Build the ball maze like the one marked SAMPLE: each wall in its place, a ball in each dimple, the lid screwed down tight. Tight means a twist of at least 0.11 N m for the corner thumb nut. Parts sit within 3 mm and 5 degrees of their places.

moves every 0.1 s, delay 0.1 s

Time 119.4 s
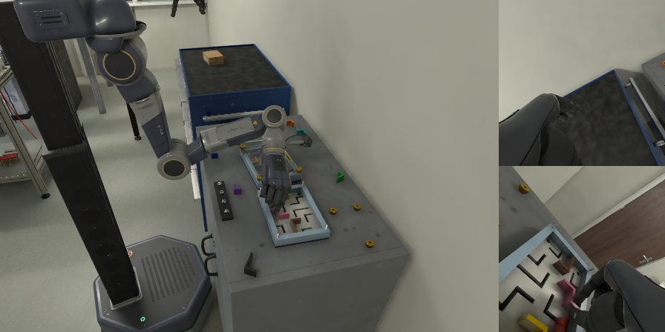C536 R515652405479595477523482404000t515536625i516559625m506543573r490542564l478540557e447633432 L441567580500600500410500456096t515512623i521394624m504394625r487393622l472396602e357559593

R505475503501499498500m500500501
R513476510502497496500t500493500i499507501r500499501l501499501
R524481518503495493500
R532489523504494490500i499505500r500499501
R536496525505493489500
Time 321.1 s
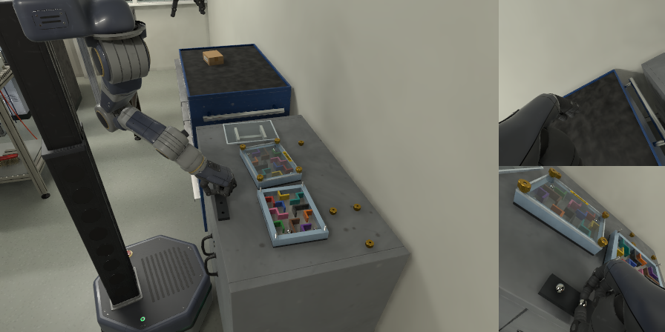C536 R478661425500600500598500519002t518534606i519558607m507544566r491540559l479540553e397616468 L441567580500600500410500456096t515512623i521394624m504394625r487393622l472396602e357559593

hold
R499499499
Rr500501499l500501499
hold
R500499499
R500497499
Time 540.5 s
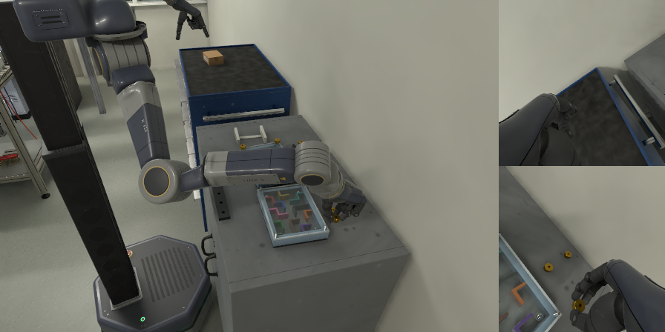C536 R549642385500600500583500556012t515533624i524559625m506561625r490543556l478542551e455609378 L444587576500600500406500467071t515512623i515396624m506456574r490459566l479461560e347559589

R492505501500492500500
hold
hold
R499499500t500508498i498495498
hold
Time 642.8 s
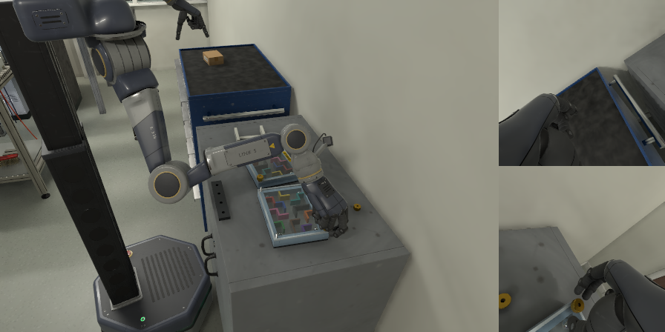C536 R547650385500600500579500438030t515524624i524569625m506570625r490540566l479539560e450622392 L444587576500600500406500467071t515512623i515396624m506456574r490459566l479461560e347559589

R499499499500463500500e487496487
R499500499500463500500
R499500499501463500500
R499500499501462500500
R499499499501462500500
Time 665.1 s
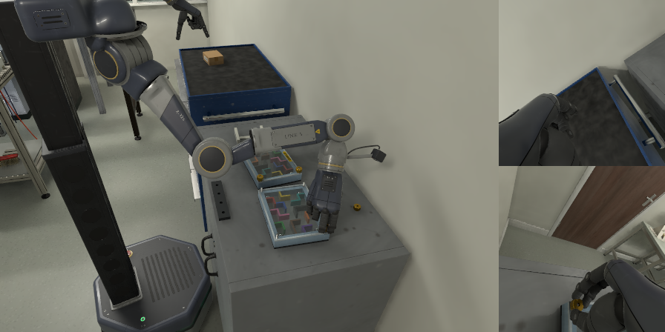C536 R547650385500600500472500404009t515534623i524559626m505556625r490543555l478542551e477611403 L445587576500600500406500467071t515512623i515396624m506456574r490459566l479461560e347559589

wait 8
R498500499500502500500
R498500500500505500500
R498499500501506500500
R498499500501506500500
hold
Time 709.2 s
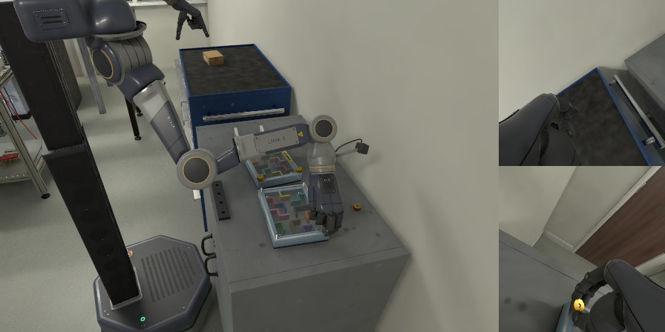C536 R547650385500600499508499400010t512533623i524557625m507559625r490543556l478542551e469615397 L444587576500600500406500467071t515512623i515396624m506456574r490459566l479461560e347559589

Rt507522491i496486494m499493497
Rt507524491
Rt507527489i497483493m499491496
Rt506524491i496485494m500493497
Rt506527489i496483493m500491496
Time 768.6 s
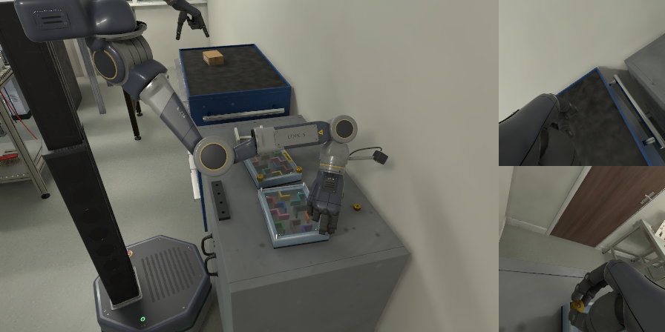C536 R547650385500600500468500405010t517533624i524557625m506558626r490543556l478542551e479608400 L445587576500600500406500467071t515512623i515396624m506456574r490459566l479461560e347559589

hold
Rt502521492i497488495m500491496
hold
hold
hold
hold
Rt501521492
hold
hold
hold
hold
hold
hold
Rt500521493
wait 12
Rt500521492i497489496
hold
hold
hold
hold
hold
hold
hold
hold
Rt499521492
hold
hold
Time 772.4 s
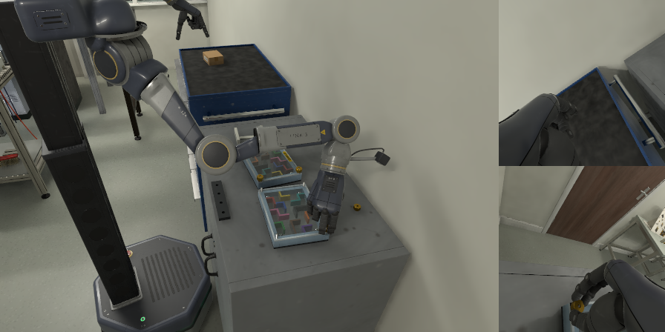C536 R547650385500600500465500406010t516533624i524557625m506559626r490543556l478542551e479607400 L445587576500600500406500467071t515512623i515396624m506456574r490459566l479461560e347559589

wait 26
Rt498520492i498489496m500489495
hold
hold
Rt499512497i498495498m499494498
Rt500501500i499500500m500499500
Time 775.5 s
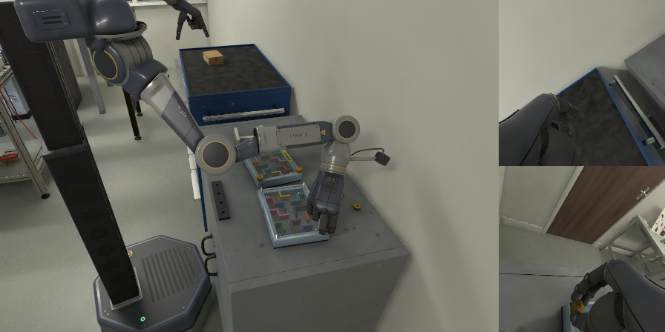C536 R547650384500600500465500406012t515531624i524557625m506559626r490543556l478542551e479607400 L445587576500600500406500467071t515512623i515396624m506456574r490459566l479461560e347559589

Rt500499500i500502500m500501500
Rt500498500i500503500m500503500
Rt500497500i500503500m500504500
Rt500494500i500509500m500509500r500499502l500499501
Rt500493500i499510500r500498504l500498504
Rt500497500i499507500m500505499r500497505l501497504
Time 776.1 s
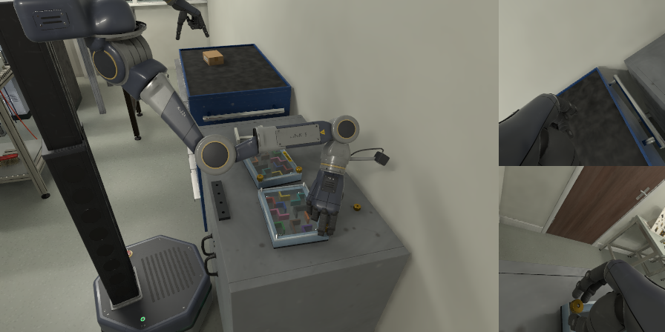C536 R547650385499600500465500406027t515525624i525567626m506568626r490542558l478541552e479607400 L444587576500600500406500467071t515512623i515396624m506456574r490459566l479461560e347559589

Rr500499506l501499505
hold
Rr500500504l500500503
hold
Rr500500502l500500502
Rr500500501
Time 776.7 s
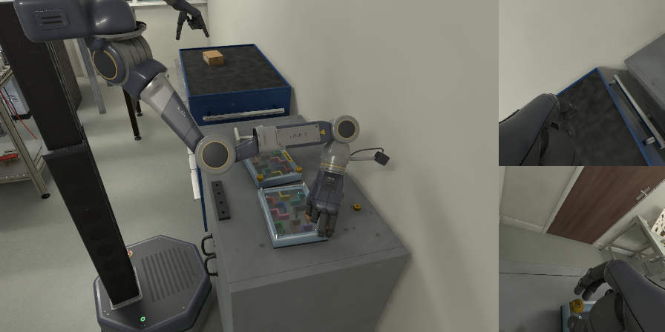C536 R547650385500600500465500406030t515524624i524569626m506569625r490540566l479539559e479607400 L444587576500600500406500467071t515512623i515396624m506456574r490459566l479461560e347559589

Rl500500501
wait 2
R499500500500494500500
R499500500500486500500
R499500499500470499500
R500499499500456499500
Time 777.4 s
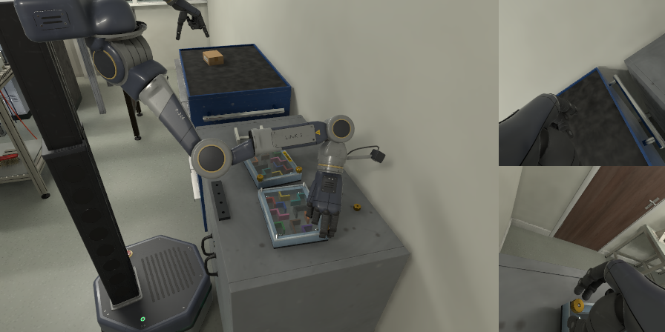C536 R547650385500600500481500402030t515524624i524569626m506569625r490540566l478539559e477609399 L445587576500600500406500467071t515512623i515396624m506456574r490459566l479461560e347559589

R498499500500453500500e462516479
R498500500500455500500e463512480
R499501500501456500500e465510484
R500500500501456500500e467507486
R500499500500456500500e471504486
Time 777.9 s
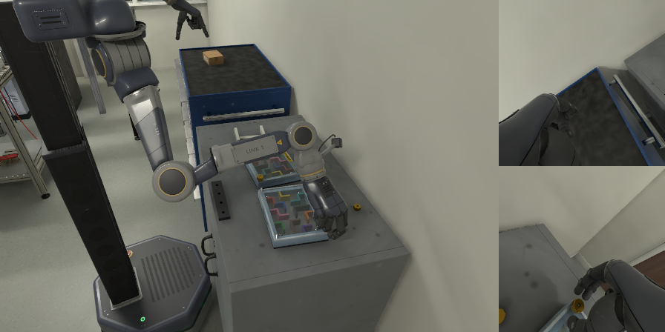C536 R547650385499600500562501422030t515524624i524569626m506569625r490540566l478539559e457617389 L444587576500600500406500467071t515512623i515396624m506456574r490459566l479461560e347559589

R499499500500456500500e475500486
R498500499501456500500e480494484
R499499498501458499500e487489482
R499499498500466499500
R499499499500475500500
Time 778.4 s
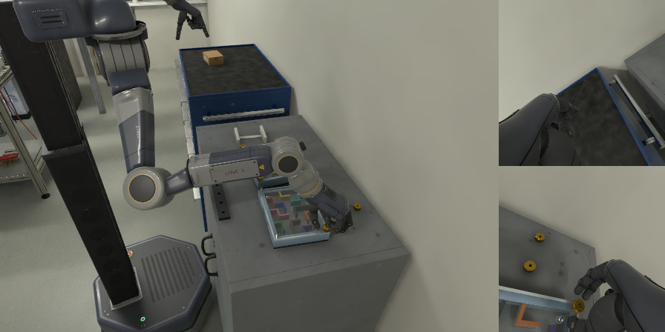C536 R547650385500600499600500496030t515524624i524569626m506569625r490540566l478539559e445615379 L444587576500600500406500467071t515512623i515396624m506456574r490459566l479461560e347559589

R500499500501487500500
hold
R499500500
R498500500500500500500
hold
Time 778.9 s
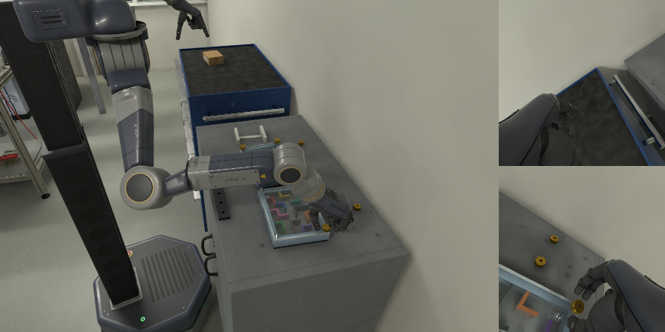C536 R547650385500600500600500508030t515524624i524569626m506569625r490540566l478539559e445613378 L445587576500600500406500467071t515512623i515396624m506456574r490459566l479461560e347559589

hold
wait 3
Rt500504500i500495500m500496500
Rt500505500i500494500m500495500
Rt500505500i500494500m500495500
Rt500505500i500494500m500495500
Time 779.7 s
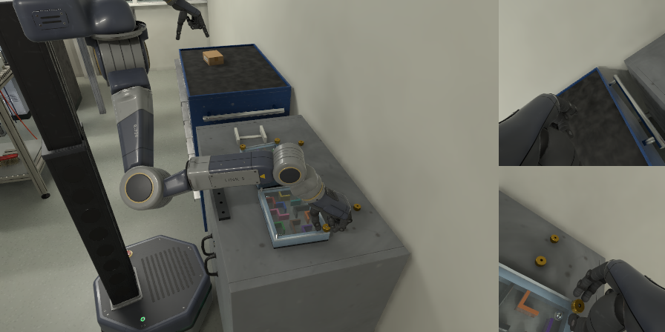C536 R547650385500600500600500508020t515529624i524564626m506565625r490540566l478539559e445613378 L444587576500600500406500467071t515512623i515396624m506456574r490459566l479461560e347559589

Rt500504500i500494500m500495500
Rt500504500i500494500m500495500
Rt500499500i500498500m500495500
Rt500507498i499495498m500497499
Rt502520493i498489496m499492496r500500498l500500498
Rt503530488i497485494m499488493r500500497l501500497
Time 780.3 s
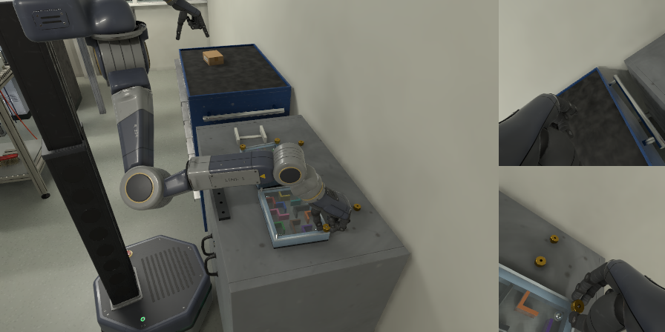C536 R547650385500600500600500508013t515531624i524559626m506560626r490540566l478539559e445613378 L445587576500600500406500467071t515512623i515396624m506456574r490459566l479461560e347559589

R499499499t503529488
Rt503529488i497485494m500487494r500500497l501501498
Rt503529488i497484494r500500497l500500498
Rt504531486i496484493m499486493l500500498
Rt504532485r500500497l500500498
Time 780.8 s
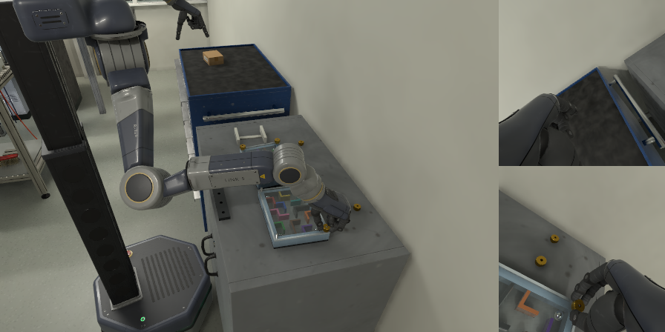C536 R547650385500600500600500508010t515533624i525557625m507559625r490540561l479540555e445613378 L444587576500600500406500467071t515512623i515396624m506456574r490459566l479461560e347559589

Rt504533485m499485492l500501498
Rt504532485i497484493r500501497l500501498
hold
hold
Rr500501499l500501499
hold
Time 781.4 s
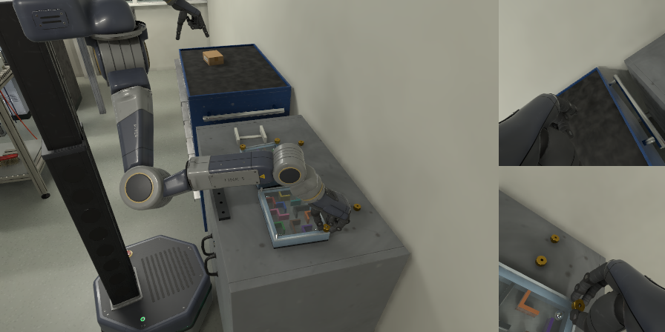C536 R547650385500600500600500508009t515534624i525556625m506559625r490542557l478542551e445613378 L444587576500600500406500467071t515512623i515396624m506456574r490459566l479461560e347559589

hold
Rr499501499
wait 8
R500499499500504500500
R500499499500509500500
R500499499500515500500
R500499499500519500500
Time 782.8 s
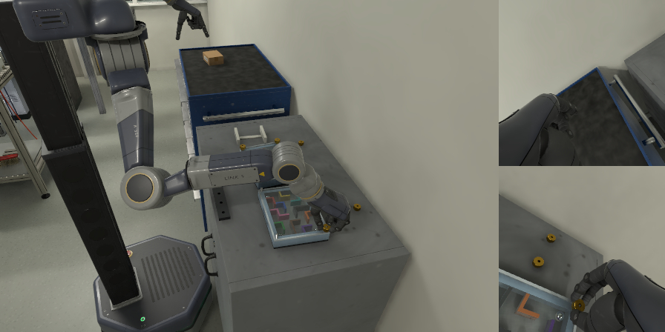C536 R547650385500600500600500495009t514534624i525556625m506559625r490542556l478542551e445615380 L444587576500600500406500467071t515512623i515396624m506456574r490459566l479461560e347559589

R500499499500520499500
R500499498500521499500e504504506
R499499498500521500500t507532485r500501499
R499499498500521500500
R500499498500521500500t509531486m499482491
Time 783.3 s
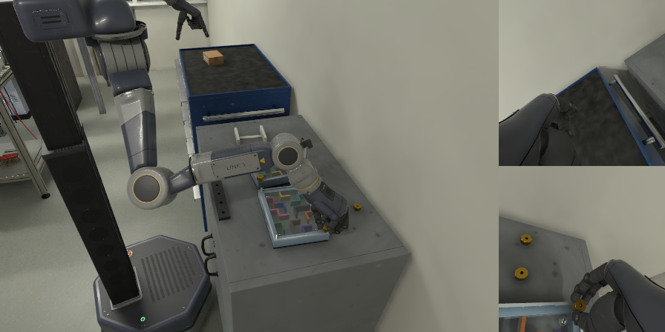C536 R547650385500600500591500459009t512534624i525555625m506561625r490543556l478542551e447618384 L444587576500600500406500467071t515512623i515396624m506456574r490459566l479461560e347559589

R500499498500521500500
R499499499500521500500
R499499499499521500500t511532486
R499499499499521500500e515496504
R499499499500521500500i495485493
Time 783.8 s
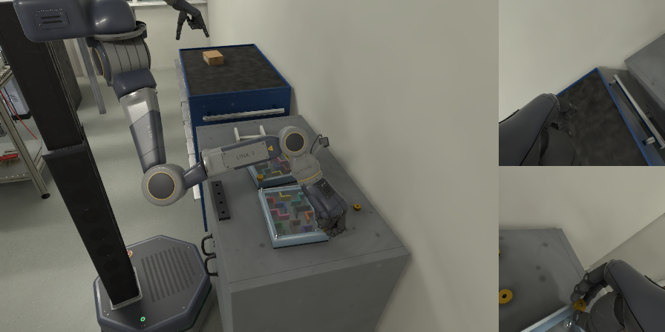C536 R547650385500600500571500430007t511535623i525555625m504560625r490543556l478542551e452619388 L444587576500600500406500467071t515512623i515396624m506456574r490459566l479461560e347559589

R499499498500521501500
R499499499500521501500i495487494m501481490
R498499500501520500500t497523488m501478489
R498499502501519500500i497487495m501486494
R498499503500515500500i499486494
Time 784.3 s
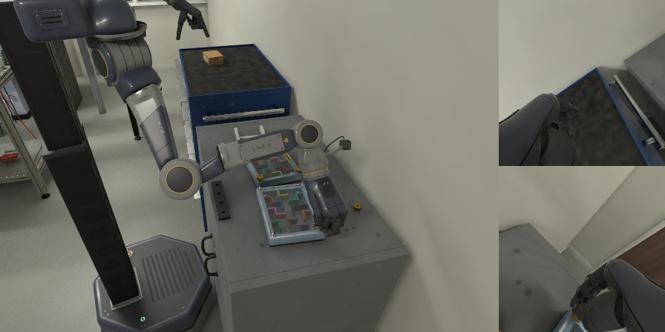C536 R547650384500600500535500406000t520549619i521554624m506547620r490543556l478542551e462616391 L445587575500600500406500467071t515512623i515396624m506456574r490459566l479461560e347559589

R498499504500511500500t499518490i499484493
Rt500518491i497483493
R499500503500501501500m499494496
Rt501517491m499493497
Ri498481492
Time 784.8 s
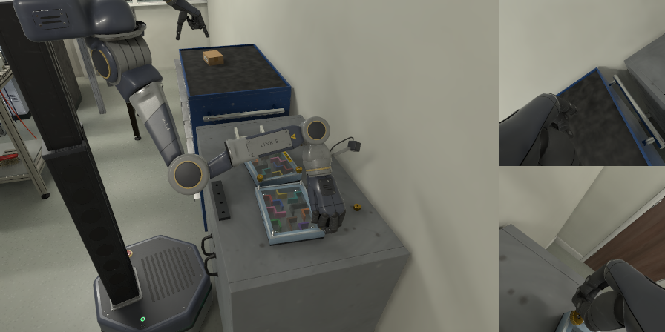C536 R547650384500600499525499403000t517551619i520554626m506547621r490543556l478542551e465615393 L445587576500600500406500467071t515512623i515396624m506456574r490459566l479461560e347559589

hold
Rt502518490m499493496
R499501503501499500500t501519490i496482492m499492496
hold
Ri495482492
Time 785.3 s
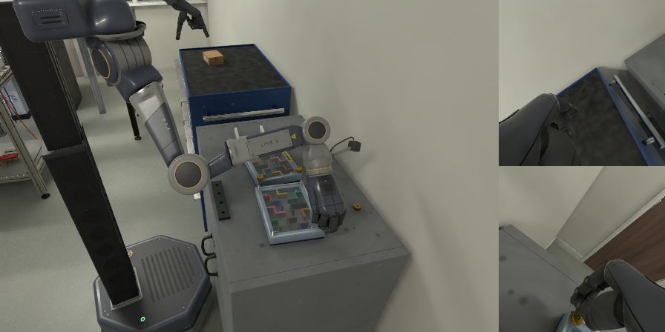C536 R547650384500600499525499403000t515554619i523550625m503546621r490543556l478542551e465615393 L445587576500600500406500467071t515512623i515396624m506456574r490459566l479461560e347559589

Rt503512494i496487494m502495498
R498501503t503506497i497491496m502497499r500500501
Rt503502499i498493497m502499499r500499501l500500501
Rt503503499i499491497m501497499r500499502l500499501
Rt502504498i498491496m501496498
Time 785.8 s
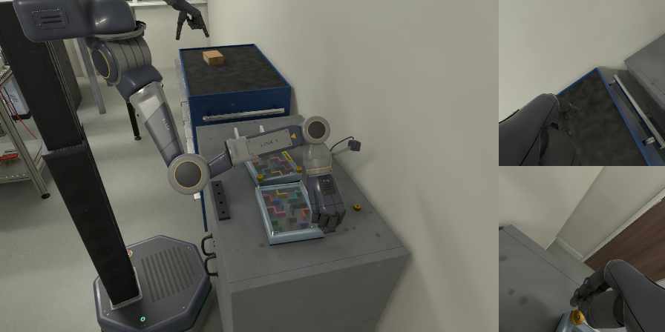C536 R547650384500600499525499403000t515555618i523549625m505548622r490542557l478542552e465615393 L444587576500600500406500467071t515512623i515396624m506456574r490459566l479461560e347559589

Rt502505498i497490496
Rt502507496i496490495m500495497
Rt501508496i496490495m500494497l501500500
Rt502509495i496489495
Rt502510495i496488495m500493497
Rt501511494m499493496r500500499
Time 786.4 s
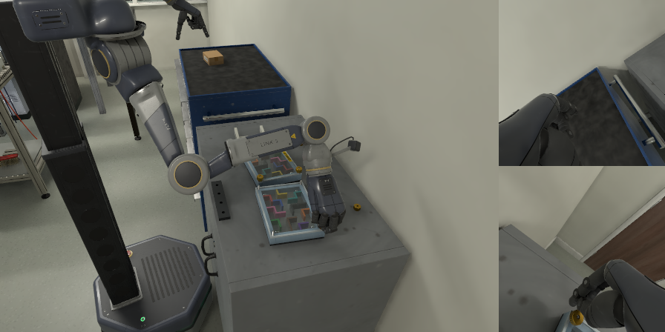C536 R547650384500600499525499403000t518555619i526548625m507547622r490542558l479541552e465615393 L444587576500600500406500467071t515512623i515396624m506456574r490459566l479461560e347559589

Rt501512493m498493496
Rt500514492i493488494m498492495r500501499l500501499
Rt501514492i493487494m499491495
Ri494489495m501492496
Rt503507496i496491496m502494497
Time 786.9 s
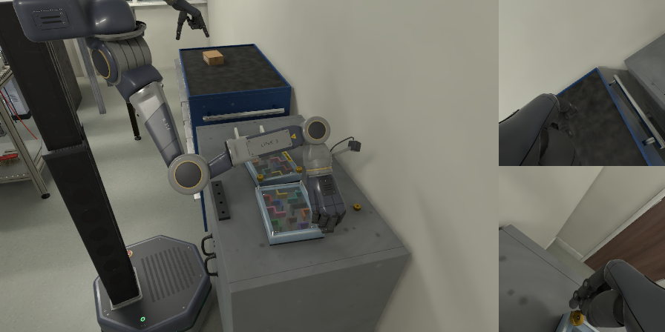C536 R547650384500600499525499403000t514558617i521548625m504545621r490543557l478542551e465615393 L445587576500600500406500467071t515512623i515396624m506456574r490459566l479461560e347559589

Rt503503499i500490496m501497499
Rt503503499m500501502r500499501l501499501
Rt501505498i496492497m499499501
Rt501506497
Rt501502499i496493497m500500501l500500501
